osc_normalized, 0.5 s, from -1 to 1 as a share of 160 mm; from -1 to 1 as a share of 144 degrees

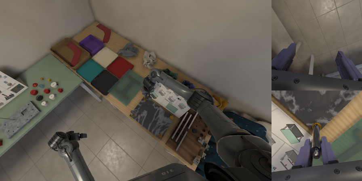R 487 -198 155, 0 0 -100, 1 100 0, 24. L 305 395 162, 0 0 -100, 0 100 0, 94. Base. Head -17 68. Camera 215 -17 986, 37 -11 -92, -30 -96 0

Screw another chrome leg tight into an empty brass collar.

[-0.008, -0.010, -0.007, -0.001, 0.000, -0.363, 0.19, 0.000, 0.000, 0.000, 0.000, 0.000, 0.000, -1.00, 0.000, 0.000, 0.000, 0.000, 0.000]
